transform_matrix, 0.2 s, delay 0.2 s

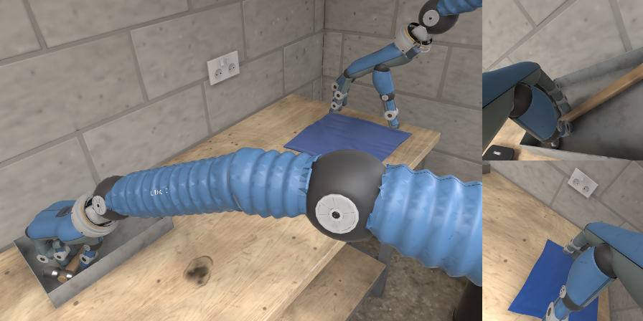R 734 -175 169, 0 0 -100, 100 0 0, 154, tips 26 -17 196, 37 167 199, 7 168 200, -22 168 194. L 1035 623 36, 23 14 -96, -85 -45 -26, 20, tips 26 -50 198, 41 -97 200, 11 -95 199, -19 -69 90. Camera 309 711 649, 62 -56 -55, -71 -70 -9
right matrix: 0.001 1.000 -0.002 0.734 1.000 -0.001 -0.002 -0.175 -0.002 -0.002 -1.000 0.169; gripper: 0.154; thumb: 0.026 -0.017 0.196; index: 0.037 0.167 0.199; middle: 0.007 0.168 0.200; ring: -0.022 0.168 0.194
left matrix: 0.470 -0.853 0.226 1.035 -0.882 -0.450 0.137 0.623 -0.015 -0.264 -0.964 0.036; gripper: 0.020; thumb: 0.026 -0.050 0.198; index: 0.041 -0.097 0.200; middle: 0.011 -0.095 0.199; ring: -0.019 -0.069 0.090

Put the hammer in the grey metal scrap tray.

right matrix: 0.001 1.000 -0.003 0.734 1.000 -0.001 -0.002 -0.175 -0.002 -0.003 -1.000 0.169
left matrix: 0.471 -0.852 0.227 1.034 -0.882 -0.451 0.138 0.623 -0.015 -0.265 -0.964 0.035; gripper: 0.045; thumb: 0.026 -0.036 0.198; index: 0.041 -0.108 0.200; middle: 0.011 -0.108 0.200; ring: -0.019 -0.067 0.099
